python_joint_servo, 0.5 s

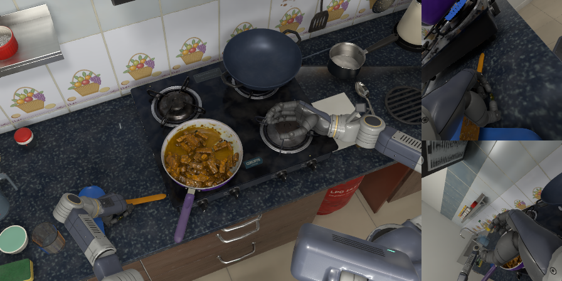R joints 77 103 -96 105 -154 -31 -21, 484 -134 413, -7 100 -3, 100 7 5, 52, tips 15 13 124, 21 80 126, 4 80 125, -12 80 122, -27 83 109. L joints 35 63 -42 25 74 -87 -100, 585 342 -4, 0 0 -100, -23 97 0, 11, tips 17 -29 106, 17 -66 107, 6 -43 74, -10 -40 66, -21 -39 60. Torso joints 602. Base. Camera -46 237 1351, 50 -18 -85, -37 -93 -2
right.servo_j([1.341, 1.792, -1.672, 1.836, -2.684, -0.544, -0.365])
right.gripper.move(0.052)
right.move_thumb(0.015, 0.013, 0.124)
right.move_index(0.021, 0.080, 0.126)
right.move_middle(0.004, 0.080, 0.125)
right.move_ring(-0.012, 0.080, 0.122)
right.move_little(-0.027, 0.083, 0.109)
left.servo_j([0.617, 1.095, -0.741, 0.429, 1.296, -1.514, -1.737])
left.gripper.move(0.011)
left.move_thumb(0.017, -0.029, 0.106)
left.move_index(0.017, -0.066, 0.107)
left.move_middle(0.006, -0.043, 0.074)
left.move_ring(-0.010, -0.040, 0.066)
left.move_little(-0.021, -0.039, 0.060)
torso.move(0.602)
base.move(0.000, 0.000, 0.000)

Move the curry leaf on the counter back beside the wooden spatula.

right.servo_j([1.339, 1.793, -1.672, 1.836, -2.683, -0.543, -0.365])
right.move_middle(0.003, 0.080, 0.125)
right.move_ring(-0.012, 0.081, 0.122)
right.move_little(-0.027, 0.082, 0.109)
left.servo_j([0.616, 1.095, -0.742, 0.423, 1.294, -1.512, -1.742])
left.gripper.move(0.003)
left.move_thumb(0.018, -0.033, 0.106)
left.move_index(0.018, -0.057, 0.108)
left.move_middle(0.006, -0.043, 0.075)
left.move_little(-0.021, -0.039, 0.059)
